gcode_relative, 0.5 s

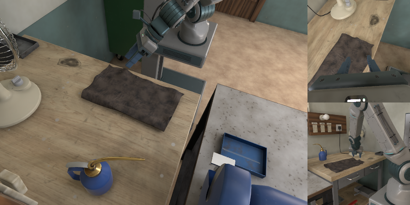R -100 -460 88, -52 -41 -75, -47 87 -15, 51. Camera 162 -979 590, -16 59 -79, 93 36 8

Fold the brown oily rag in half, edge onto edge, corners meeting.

G91 G1 X-49.5 Y-1.4 Z-13.4 A0.8 B11.5 C16.5 S50.7
